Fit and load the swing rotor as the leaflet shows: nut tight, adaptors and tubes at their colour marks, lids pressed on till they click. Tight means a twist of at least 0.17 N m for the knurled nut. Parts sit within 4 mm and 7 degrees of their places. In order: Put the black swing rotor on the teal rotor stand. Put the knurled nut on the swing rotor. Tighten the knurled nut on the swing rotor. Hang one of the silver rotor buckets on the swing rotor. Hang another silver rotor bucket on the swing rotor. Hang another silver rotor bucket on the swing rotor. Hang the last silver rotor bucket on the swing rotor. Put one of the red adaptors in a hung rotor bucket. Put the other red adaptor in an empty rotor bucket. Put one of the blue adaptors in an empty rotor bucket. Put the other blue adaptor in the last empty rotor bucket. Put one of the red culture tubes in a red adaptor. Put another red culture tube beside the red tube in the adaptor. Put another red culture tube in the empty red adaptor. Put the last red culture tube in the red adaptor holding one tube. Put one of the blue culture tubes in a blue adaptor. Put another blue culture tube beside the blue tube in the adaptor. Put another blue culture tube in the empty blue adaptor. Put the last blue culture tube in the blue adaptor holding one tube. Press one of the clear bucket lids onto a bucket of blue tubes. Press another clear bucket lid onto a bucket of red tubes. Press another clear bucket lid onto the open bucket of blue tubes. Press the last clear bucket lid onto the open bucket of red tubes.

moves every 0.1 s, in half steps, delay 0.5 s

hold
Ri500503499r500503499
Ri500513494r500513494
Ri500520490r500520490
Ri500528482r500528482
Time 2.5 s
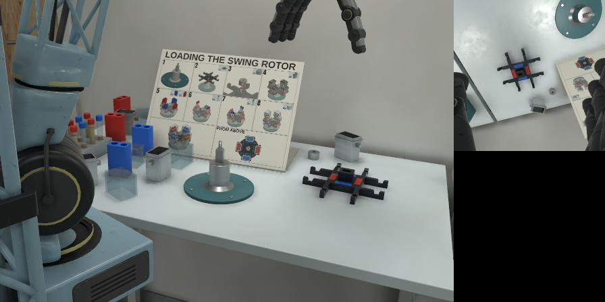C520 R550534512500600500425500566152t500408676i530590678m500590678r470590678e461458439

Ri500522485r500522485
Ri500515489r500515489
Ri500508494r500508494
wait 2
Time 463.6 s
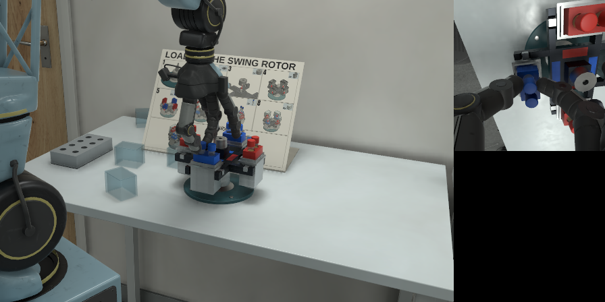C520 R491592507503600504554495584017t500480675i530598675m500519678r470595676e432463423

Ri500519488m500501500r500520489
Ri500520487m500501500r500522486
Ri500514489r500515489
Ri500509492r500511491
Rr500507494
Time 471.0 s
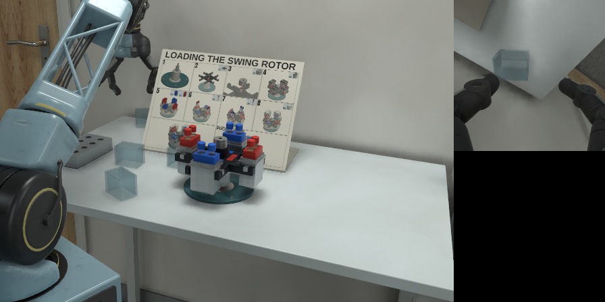C520 R433596636501600508402502479078t500448676i530625657m500550678r470625657e446520516

R506518500
R504514499
hold
hold
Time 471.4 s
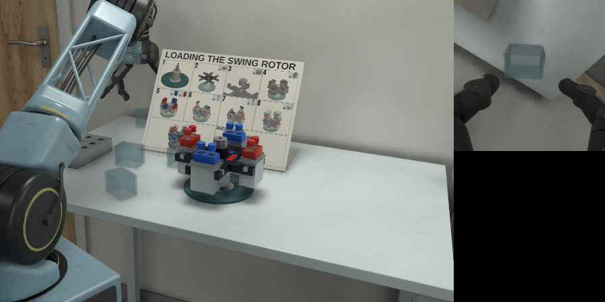C520 R437602640500600509402502478078t500448676i530625657m500550678r470625657e447526519

hold
R500500500
hold
R500502500
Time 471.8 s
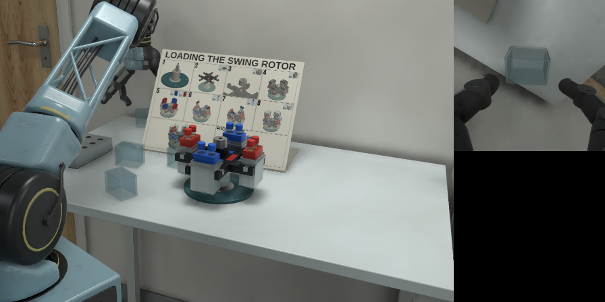C520 R438606640500600509402502478078t500448676i530625657m500550678r470625657e448526519

R500506500
R500510500
R500510500
R500510497
R500510497
R500510500
R500510500
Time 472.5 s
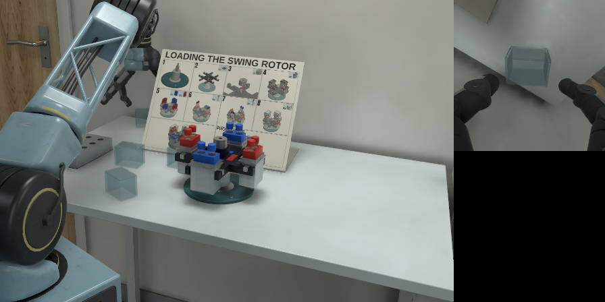C520 R438606640500600509402502478078t500448676i530625657m500550678r470625657e448527519

R500512500
R501510499
R501512499
R501510499
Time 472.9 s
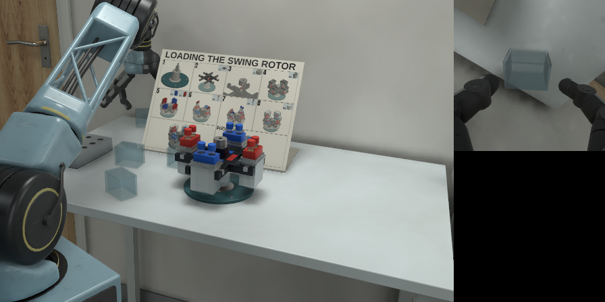C520 R438609640500600509402502478078t500448676i530625657m500550678r470625657e449527519

R500510500
R500512500
R501510499
R503508500
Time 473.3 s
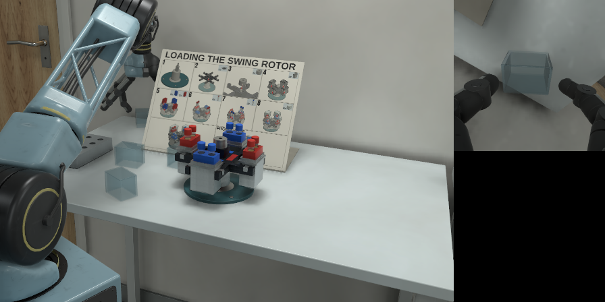C520 R438611640500600509402502478078t500448676i530625657m500550678r470625657e449528519

hold
R500502500
hold
hold
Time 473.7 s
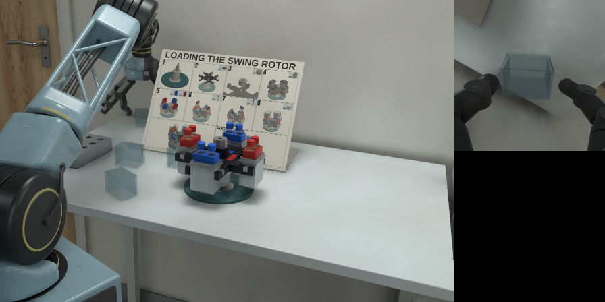C520 R438614640500600509402502478078t500448676i530625657m500550678r470625657e449528520

hold
Rt500504500m500497500
Rt500507500m500493500
Rt500505500m500490500
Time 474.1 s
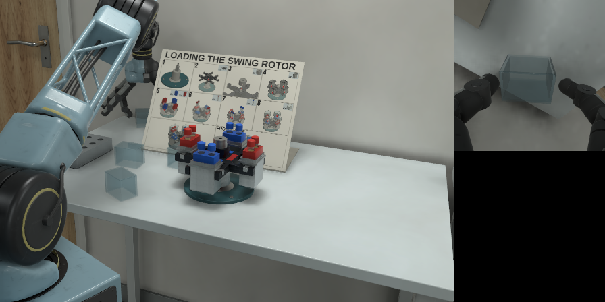C520 R439615640500600509402502478078t500448676i530625657m500550678r470625657e450529520

Rt500505500m500495500
Rt500505500m500495500
Rm500497500
Rt500501500m500499500
Rt500503500i500498501m500494499r500498502
Rt500506499i500494505m500489498r500495505
Rt500508499i500493506m500485497r500493506
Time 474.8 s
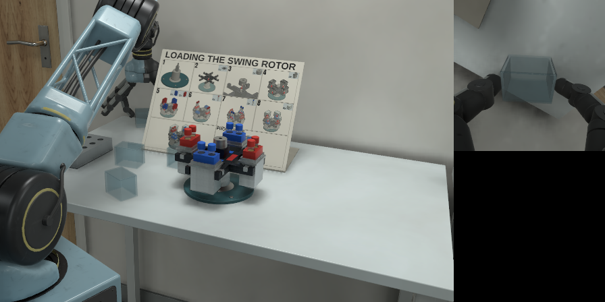C520 R439615640500600509402502478063t500455676i530625657m500542678r470625657e450529520

Ri500492506m500487498r500492507
Rt500510499i500492506m500486498r500492506
Ri500492506r500492506
Ri500492505r500492506
Ri500492505r500492505
Ri500492505m500486497
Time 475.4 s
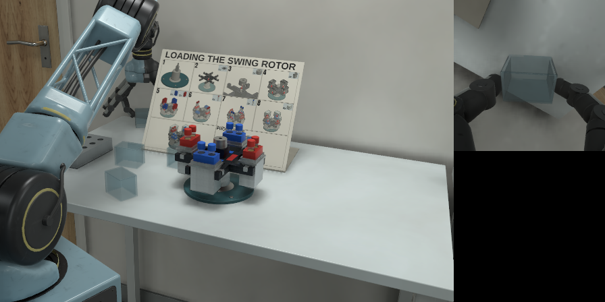C520 R439615640500600509402502478061t500455676i530618663m500539678r470619662e450529520

Ri500492505r500497502
R500496500i500492505r500495502
R500492500
R499484499
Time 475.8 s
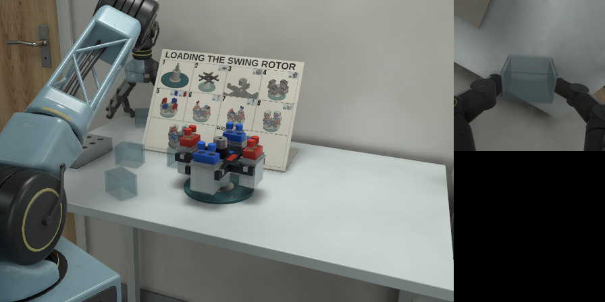C520 R439615640500600509402502478060t500456676i530608670m500540678r470609669e450528520

R496476498i500499500r500495503
R493466498r500493503
R493460498
R489454494i500498501r500497501
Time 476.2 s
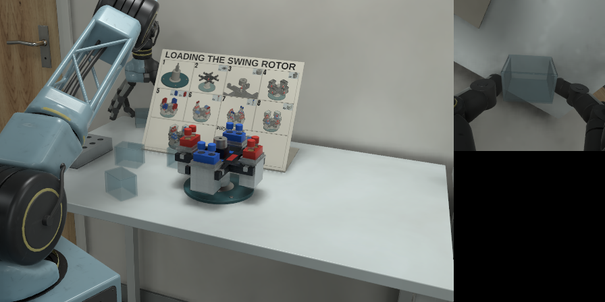C520 R439614640500600509402502478060t500456676i530599675m500540678r470602673e449528520

R478450485
R467448473500504500500
R460454458499506499500
R457458447499506499500
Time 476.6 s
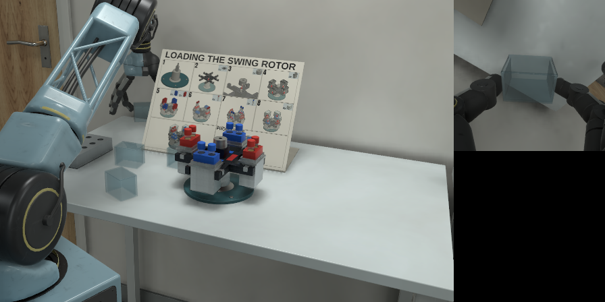C520 R437608640500600510402502478060t500456676i530598675m500540678r470595676e448526519

R459458437500510500500
R466458426499512501500
R474460418499514501500e505428434
R482464414499516501500
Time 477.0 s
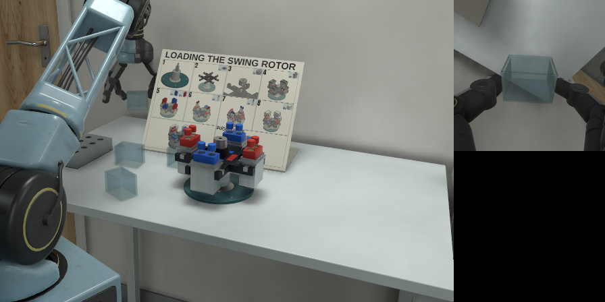C520 R431597634501600509402503481060t500456676i530596676m500540678r470595676e446517514

R485464411499518501500
R485466411499518501500
R488466412497518500500
R496466412497518500500
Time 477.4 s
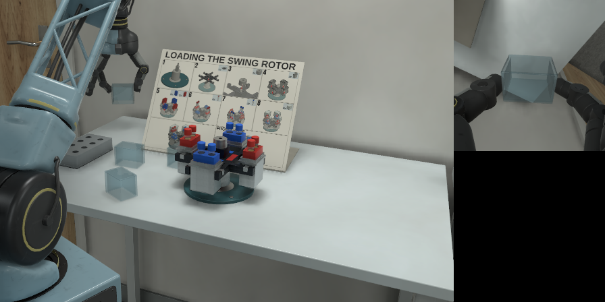C520 R423589619502600510401503489060t500456676i530596676m500540678r470595676e445501501

R505466412499518501500
R517466414499518501500
R534468418497516500500
R548472425497514500500
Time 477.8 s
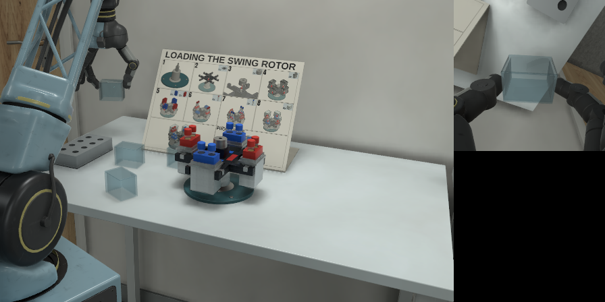C520 R420582600503599510400503503060t500456676i530596676m500540678r470595676e443486484

R561478434499514501500
R568482444499512501500
R575486454497510500500
R581488459497508500500
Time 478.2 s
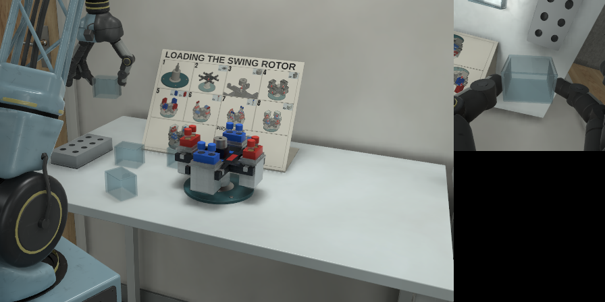C520 R424575582504599509401503516060t500456676i530596676m500540678r470595676e441475465

R587490465497506500500
R589494468499506499500
R588494469500506500500
R588492469500506500500
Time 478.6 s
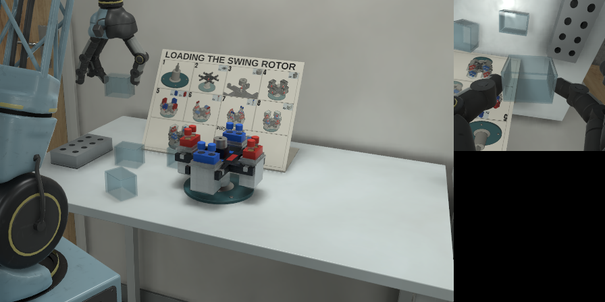C520 R438571569505599509403503525060t500456676i530596676m500540678r470595676e440470452

R589490471499506499500
R588492469499506499500
R589494468500506500500
R591496466500506500500
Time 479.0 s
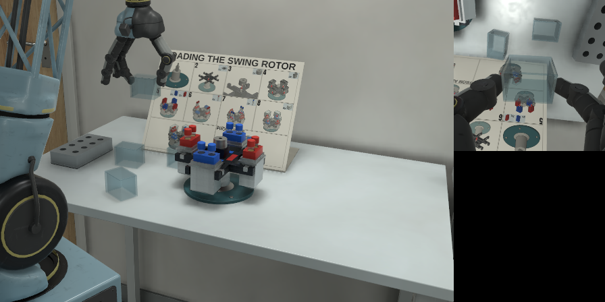C520 R456570562505600508404502529060t500456676i530596676m500540678r470595676e442468445

R591498469500506497500
R588496469500506497500
R581494470500506500500
R577494471500506500500
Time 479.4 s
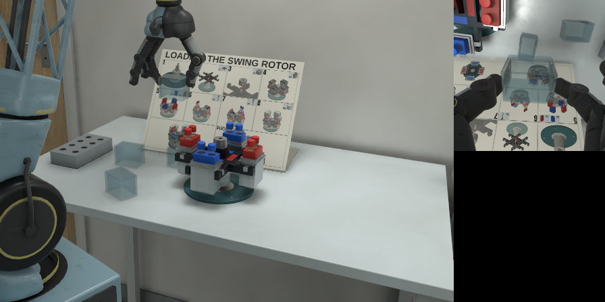C520 R476568555505600508406502533060t500456676i530596676m500540678r470595676e444467442

R568498474499504499500
R559508476499504499500
R548526484
R532540490
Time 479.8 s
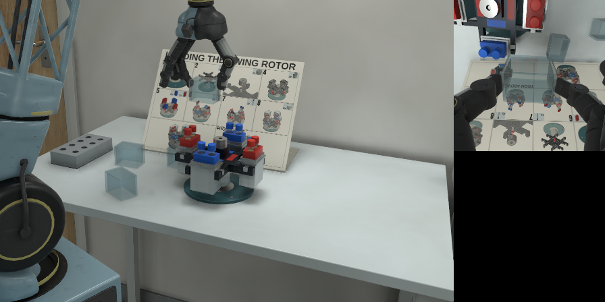C520 R495567548506600508407502537060t500456676i530596676m500540678r470595676e448468440

R513546496501502499500
R503542497
R499536499
R500532500
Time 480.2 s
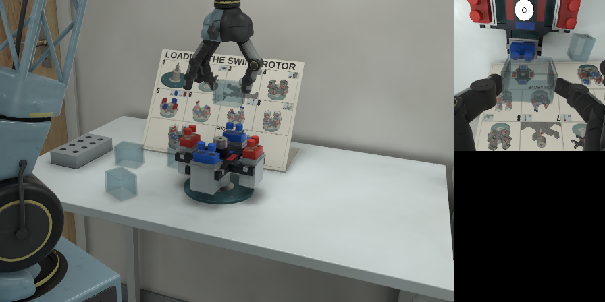C520 R508569543506600507408503540060t500456676i530596676m500540678r470595676e451469440

R500526500
R500518500
R499514499
R500508500
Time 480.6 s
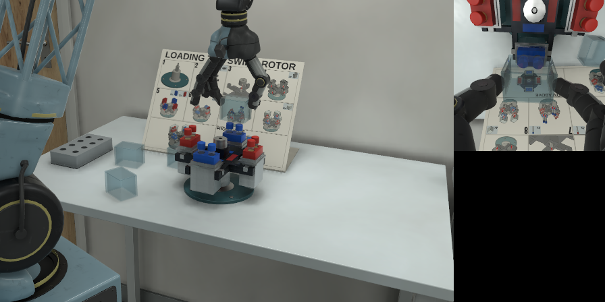C520 R509579543506599508409503541060t500456676i530596676m500540678r470595676e454469442

R501504499
hold
hold
hold
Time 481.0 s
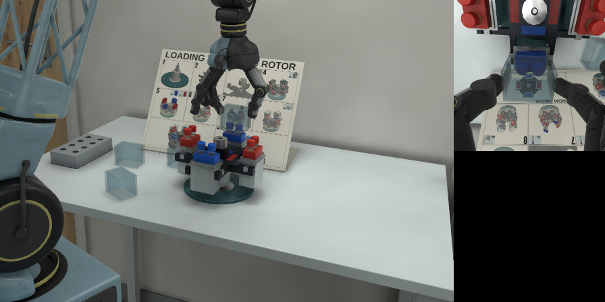C520 R509583543507599508409503541060t500456676i530596676m500540678r470595676e455470443

hold
R499502501499498501500
R499506501
R500510500
R500510497
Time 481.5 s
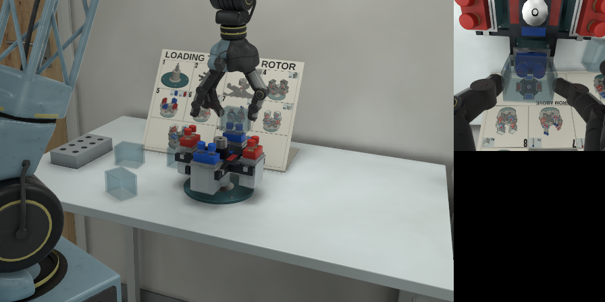C520 R510584543507599508409503541060t500456676i530596676m500540678r470595676e455470443

R499510499
R500510500
R499508499
R499508499
R500506500
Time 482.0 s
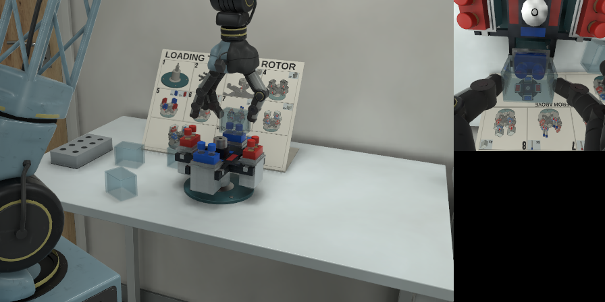C520 R509585543506600507408503540060t500456676i530596676m500540678r470595676e456471444

R500504500
R500502500
hold
hold
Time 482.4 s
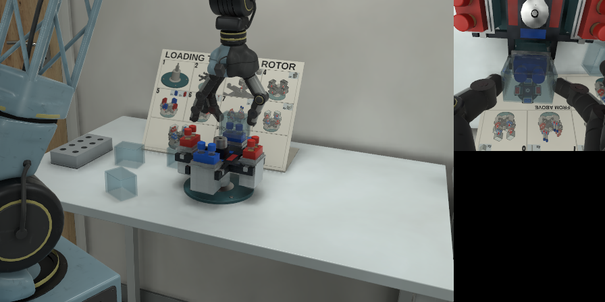C520 R509587542506600507408503540060t500456676i530596676m500540678r470595676e456471444

hold
R499502499500498500500
hold
R499502499
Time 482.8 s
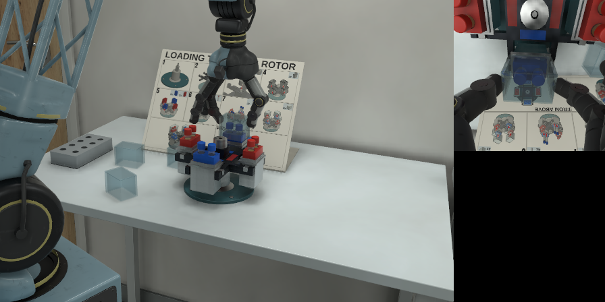C520 R509588543506600507408503540060t500456676i530596676m500540678r470595676e457471444

R500502500
R500504500
R500504500
R499504499
hold
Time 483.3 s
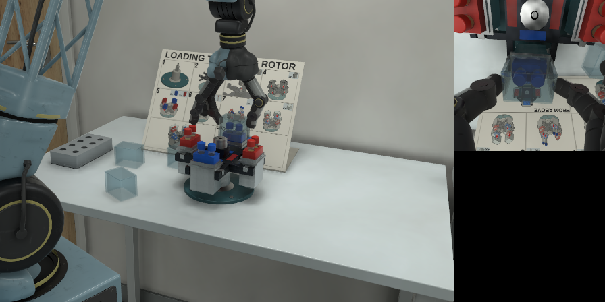C520 R509589542506600507408503539060t500456676i530596676m500540678r470595676e457471444

R500502500
R501502501
hold
R501502499
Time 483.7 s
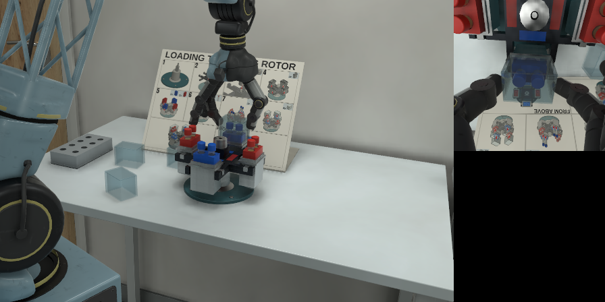C520 R509590542506600507408503539060t500456676i530596676m500540678r470595676e457471444

R500502497
R500504500
R500504500
R500504500
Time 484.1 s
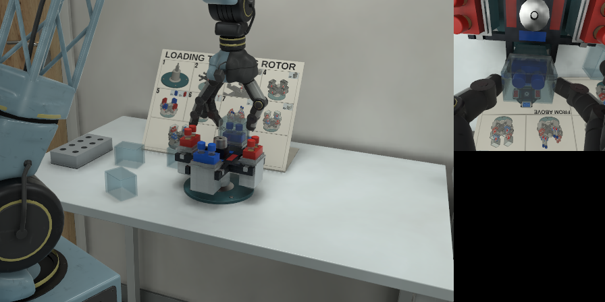C520 R509590543506600507408503539060t500456676i530596676m500540678r470595676e457471445

hold
R499504501
R500500500
hold
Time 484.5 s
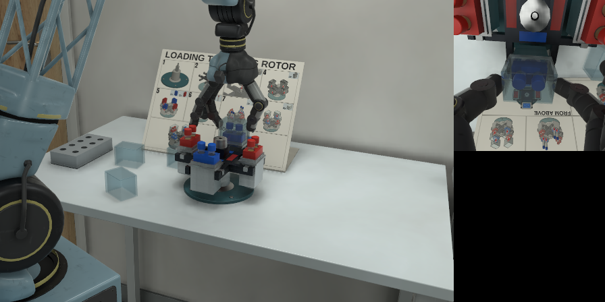C520 R509591542506600507408503539060t500456676i530596676m500540678r470595676e457471445

hold
hold
hold
hold
hold
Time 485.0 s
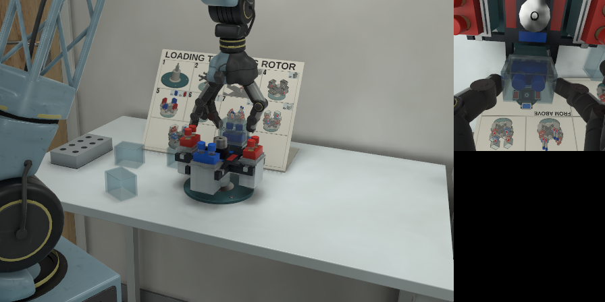C520 R509591542506600507408503539060t500456676i530596676m500540678r470595676e457471445

R500498500
R500496500
hold
R500494500
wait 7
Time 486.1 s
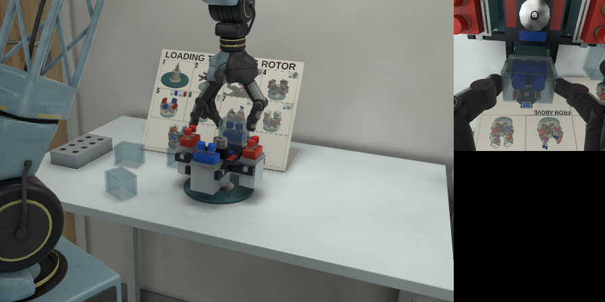C520 R509591543506600507408503539060t500456676i530596676m500540678r470595676e457471445

hold
R500500500
R500502500
R499502499
R500502497
R501502499
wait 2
R500502500
hold
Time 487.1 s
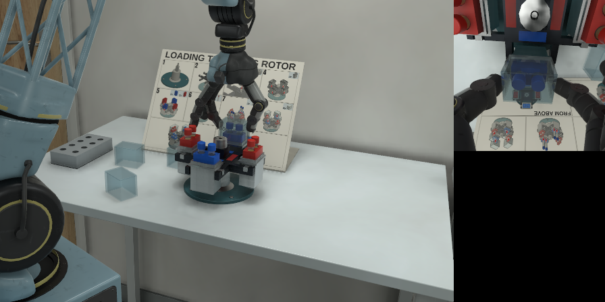C520 R509591542506600507408503539060t500456676i530596676m500540678r470595676e457471445

hold
Rt500505499m500492499
Rt500501500m500499500
Rt500499500m500501500
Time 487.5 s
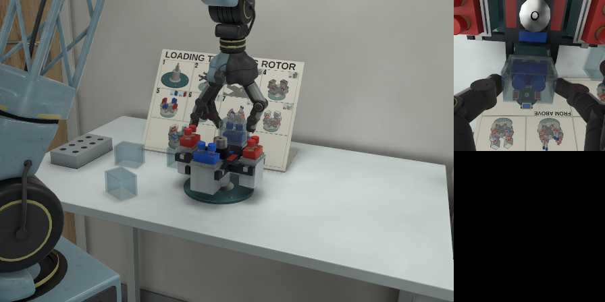C520 R509591542506600507408503539060t500456676i530596676m500540678r470595676e458471445

hold
Rt500499500m500501500
Rt500498500
Rt500495500m500504500
Rt500491500i500514492m500509500r500514492
Rt500493500i500517490m500508500r500517491
R500500500t500496500i500517490m500505500r500517490
Ri500516489r500515490
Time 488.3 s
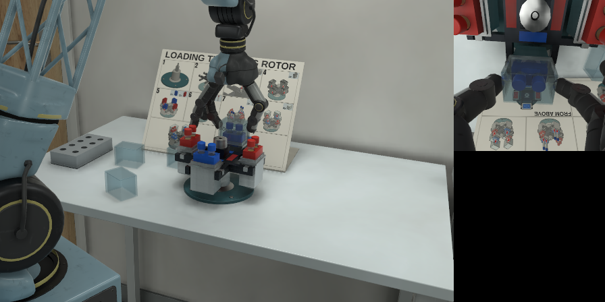C520 R509591542506600507408503539064t500455676i530596676m500542678r470595676e458471445

Ri500513490r500513490
Rr500510492
Ri500505495r500506495
hold
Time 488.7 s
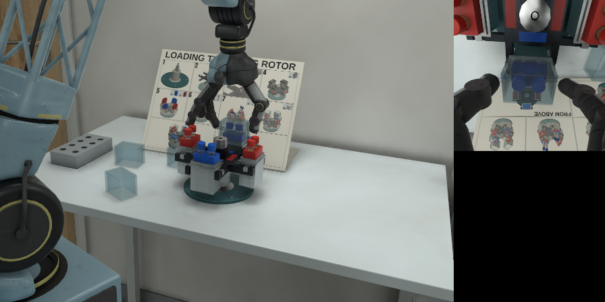C520 R509591543506600507408503539079t500448676i530611668m500550678r470610668e458471445

hold
hold
hold
R500494500i500501500
